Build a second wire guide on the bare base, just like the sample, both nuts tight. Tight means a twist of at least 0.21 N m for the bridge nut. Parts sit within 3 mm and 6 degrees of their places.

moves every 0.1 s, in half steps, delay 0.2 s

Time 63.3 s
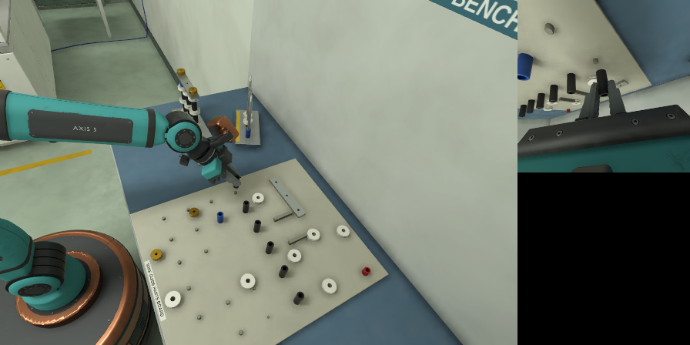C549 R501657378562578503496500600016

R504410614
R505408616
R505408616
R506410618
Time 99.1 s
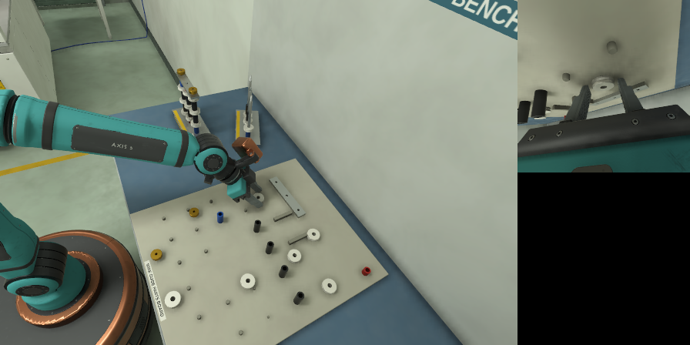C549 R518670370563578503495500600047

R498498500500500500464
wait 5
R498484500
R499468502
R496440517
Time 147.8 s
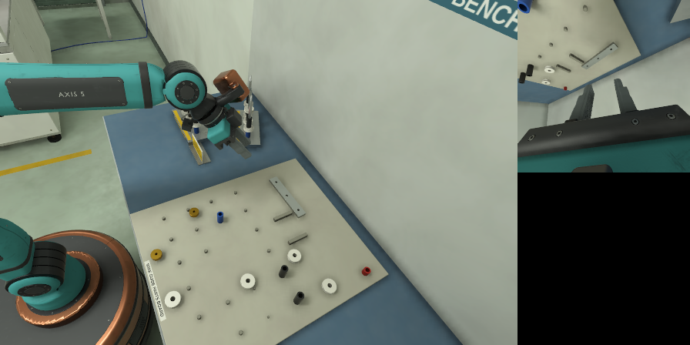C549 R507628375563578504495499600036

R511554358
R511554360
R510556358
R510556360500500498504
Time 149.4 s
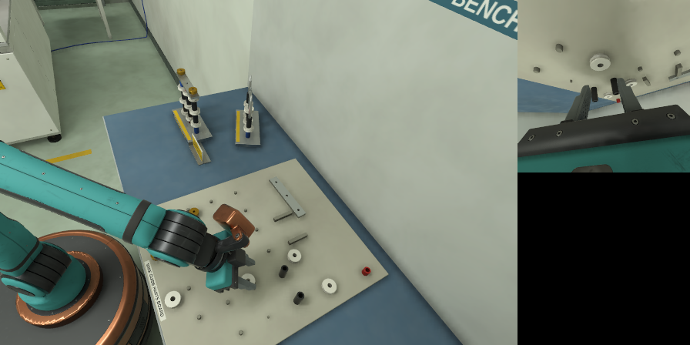C549 R513660308563578503496500600045

hold
R497496503
hold
hold
R496496501
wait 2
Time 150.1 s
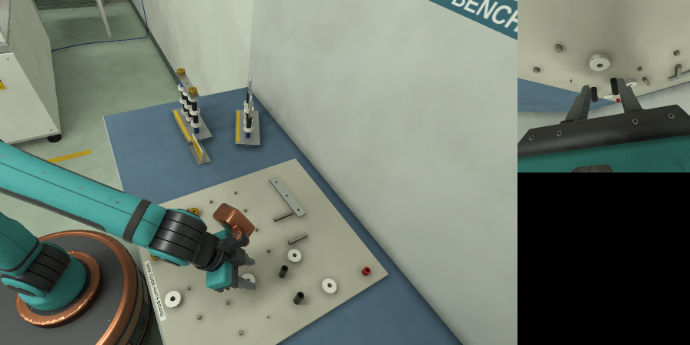C549 R513659308563578503496500600045

R496506499
R496516499
R496534499
R496546501
R496546501
R498538500
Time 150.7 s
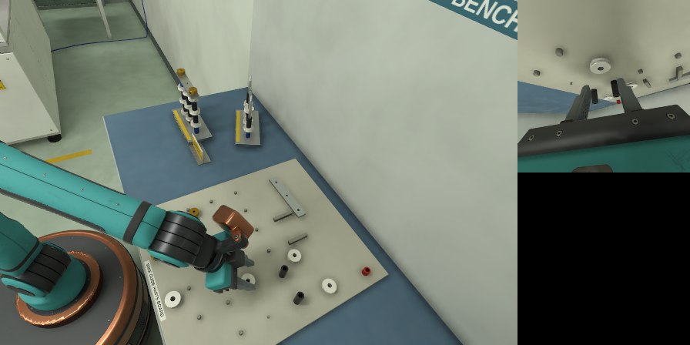C549 R512663308563578503496500600045

R498524500
R498516500
hold
hold
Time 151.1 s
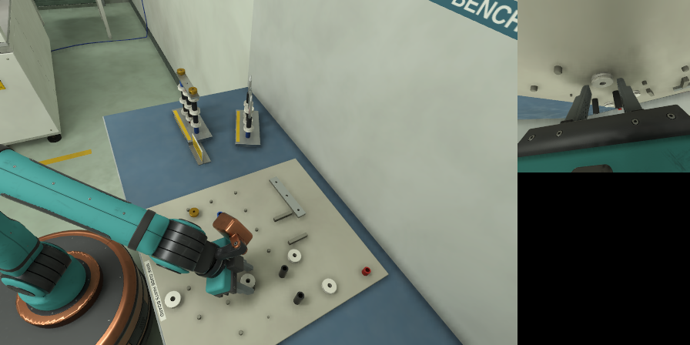C549 R512669308563578503496500600045

hold
R498496499500500500460
R498496499500500500460
R498496500500500500465
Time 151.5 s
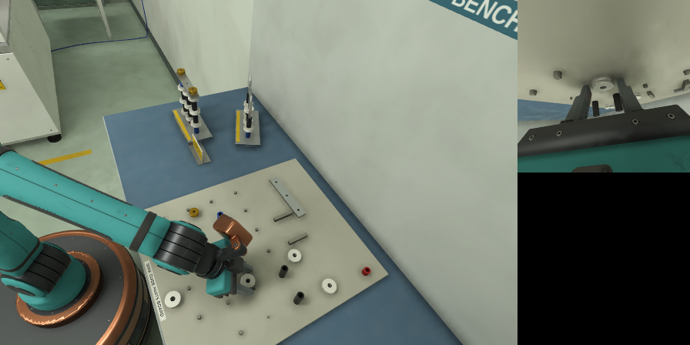C549 R512670308563578503496500600041

hold
hold
hold
R496484499
R497470503
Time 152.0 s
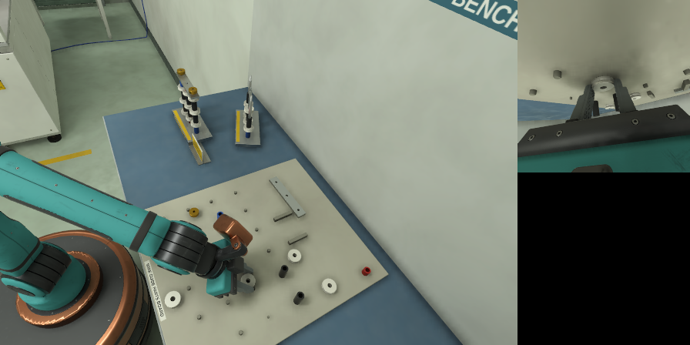C549 R513670308562578503496500600035

R497446519
R497428544
R494424578500502498500
R494430609
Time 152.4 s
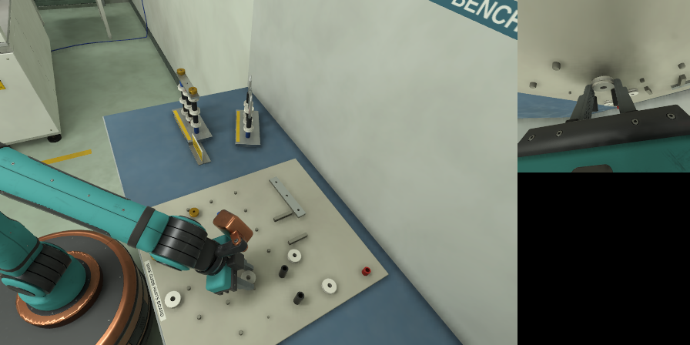C549 R512665309562578503496500600035

R494442630
R495446638502502499500
R494446640502504499500
R493446643
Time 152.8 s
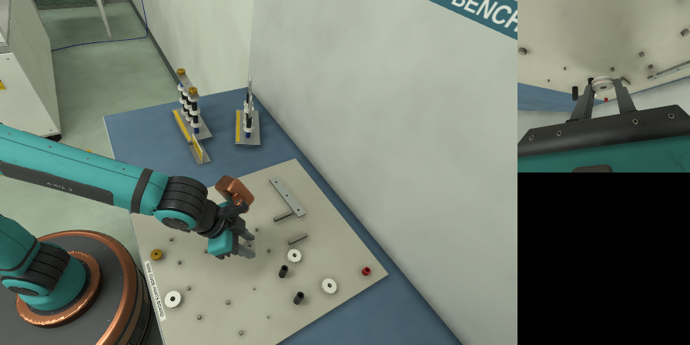C549 R512654329563578501497501600035

R492446643
R493444643502502499500
R493446641500504500500
R494446643
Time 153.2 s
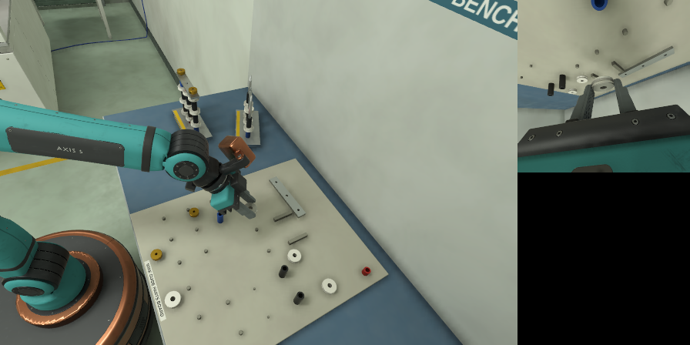C549 R511646351563578500499500600035

R495448643
R494446642502502499500
R493446643502502499500
R493446643502504499500
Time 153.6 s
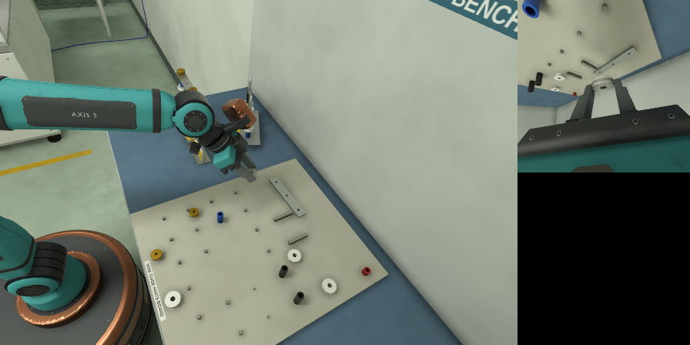C549 R511637374563578499501501600035

R493448643
R493446641
R494448641502502499500
R494446641502504499500
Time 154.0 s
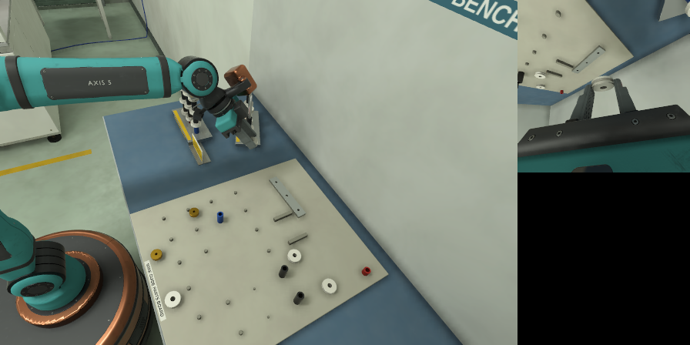C549 R510629397563578498503500600035

R495448643
R493450642
R494460635500502500500
R493474625
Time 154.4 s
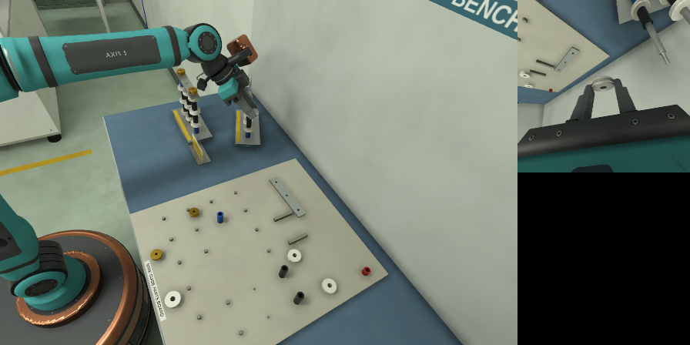C549 R509622416563578497505500600035

R494492598
R497506567
R498508535
hold
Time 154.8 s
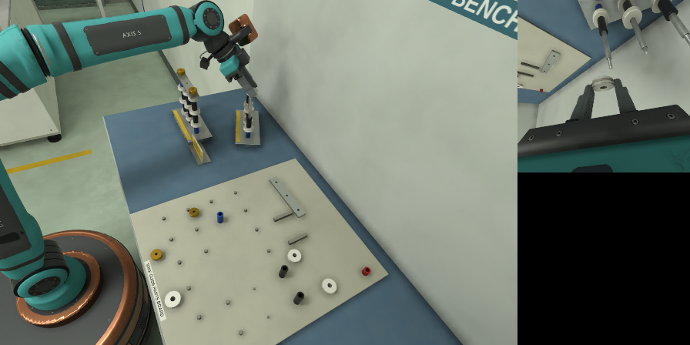C549 R509619437562578496506500600035

hold
hold
hold
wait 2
R499498496
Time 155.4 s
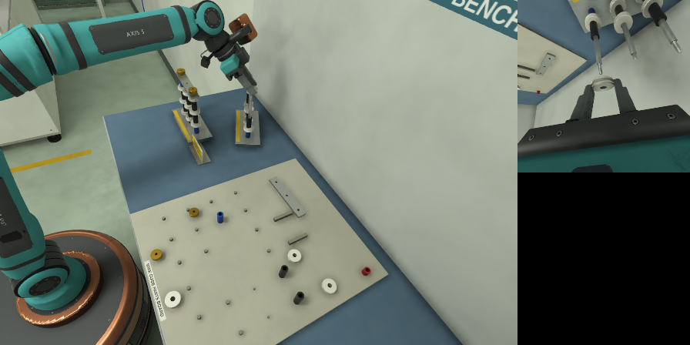C549 R509620439563578497505500600035

hold
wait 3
R497506499
R497514499
R497526499
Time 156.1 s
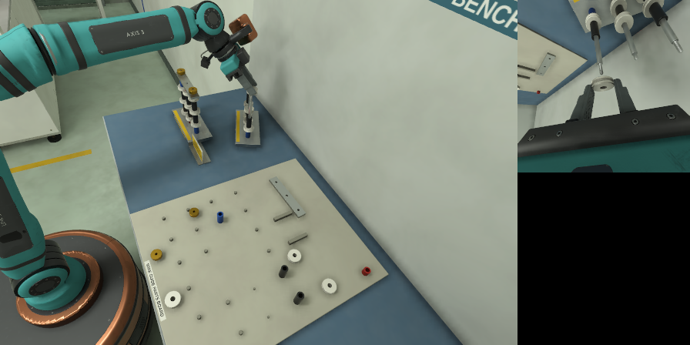C549 R509620438563578497505500600035

R498534501
R497538499
R497538499
R497528499
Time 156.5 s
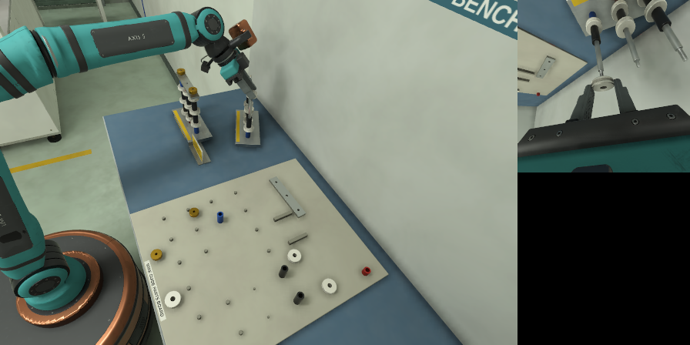C549 R509626438563578497505500600035

R497522499
hold
hold
hold
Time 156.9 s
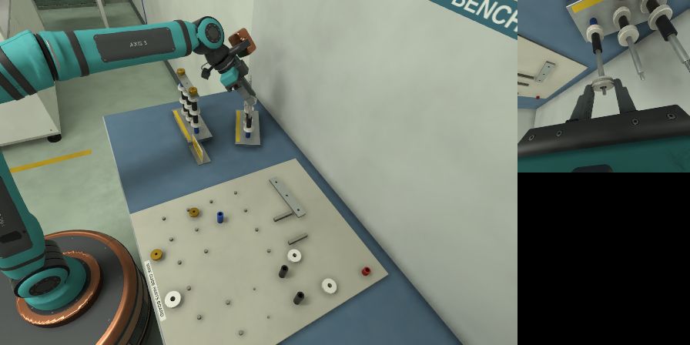C549 R509630438563578497505500600035

R499498498
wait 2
R497510499
R497524499
R497550499
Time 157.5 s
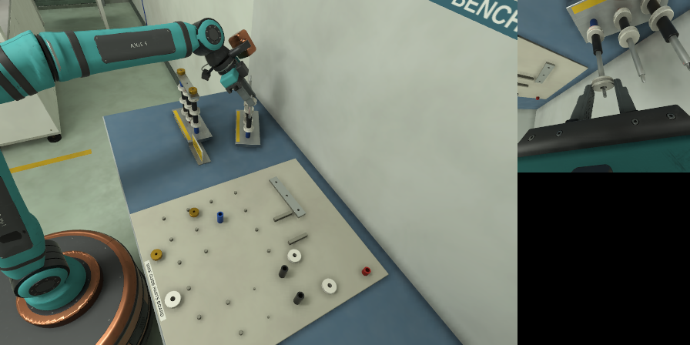C549 R509631438563578497505500600035

R499568498
R499568498
R499556498
R497536499
